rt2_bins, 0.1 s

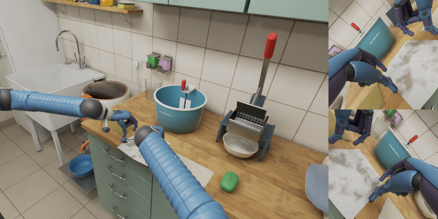R 731 -200 60, 27 9 -96, 90 32 29, 26, tips 16 11 144, 15 71 142, 6 34 78, -9 31 71. L 731 -38 61, 27 -9 -96, -90 32 -29, 27, tips 15 -11 144, 15 -71 142, 6 -36 78, -9 -31 71. Camera 178 -591 669, 72 46 -52, 57 -82 6

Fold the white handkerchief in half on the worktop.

0 118 128 128 132 113 127 197 128 128 128 128 128 128 128 128 128 128 128 128 117 127 127 123 114 130 196 128 128 128 128 128 128 128 128 128 128 128 128
